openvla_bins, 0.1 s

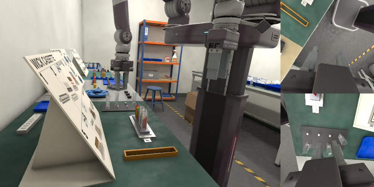R -89 -34 790, -6 97 24, -87 7 -50, 28. L 228 -56 497, -6 97 24, 76 -11 64, 50. Base. Camera 284, 6 -97 -24

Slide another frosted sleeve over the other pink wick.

122 128 139 128 124 127 75 128 128 128 128 128 128 136 128 128 128
